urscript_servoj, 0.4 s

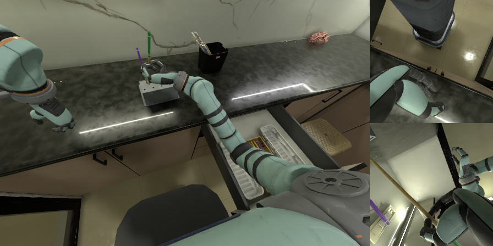R joints 37 17 -13 109 92 -37 -136, 574 -22 440, 87 34 35, -36 93 0, 0, tips 15 29 90, 16 45 92, 6 37 58. L joints 93 72 -67 120 -132 130 92, 430 270 377, 22 74 -63, 24 59 77, 21, tips 13 -23 104, 17 -56 106, 3 -56 105. Torso joints 196. Base. Camera 163 -20 682, 50 -19 -84, -28 -96 5
servoj([0.6503, 0.2962, -0.2199, 1.9009, 1.6130, -0.6421, -2.3701]) # right
rq_move(255) # right
set_thumb([0.015, 0.029, 0.090]) # right
set_index([0.016, 0.045, 0.092]) # right
set_middle([0.006, 0.037, 0.058]) # right
servoj([1.6263, 1.2563, -1.1713, 2.0963, -2.3099, 2.2680, 1.6089]) # left
rq_move(189) # left
set_thumb([0.013, -0.023, 0.104]) # left
set_index([0.017, -0.056, 0.106]) # left
set_middle([0.003, -0.056, 0.105]) # left
set_torso([0.196])
set_base([0.000, 0.000, 0.0000])

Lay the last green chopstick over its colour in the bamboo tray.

servoj([0.6610, 0.7007, -0.0874, 2.0475, 1.7626, -0.8422, -1.8152]) # right
rq_move(254) # right
set_thumb([0.016, 0.031, 0.090]) # right
set_index([0.017, 0.042, 0.090]) # right
set_middle([0.006, 0.037, 0.057]) # right
servoj([1.6288, 1.2589, -1.1699, 2.0981, -2.3084, 2.2698, 1.6078]) # left
set_torso([0.195])
set_base([0.000, 0.000, -0.0002])
